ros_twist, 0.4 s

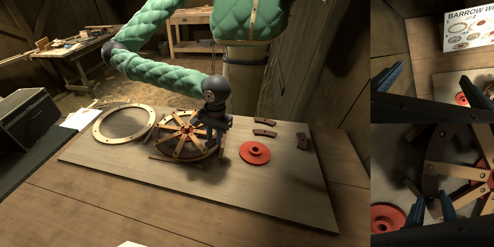R 644 17 58, 0 0 -100, -29 -96 0, 28. L 947 375 431, 20 2 -98, -24 -97 -7, 110. Camera 1092 141 531, -68 -36 -64, -40 91 -9

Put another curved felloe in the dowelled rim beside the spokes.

right_twist: {linear: {x: 0.001, y: 0.000, z: -0.006}, angular: {x: 0.02, y: -0.01, z: 0.00}}
right_gripper: {position: 0.001}
left_twist: {linear: {x: 0.000, y: 0.000, z: 0.000}, angular: {x: 0.00, y: 0.00, z: 0.00}}
left_gripper: {position: 0.110}
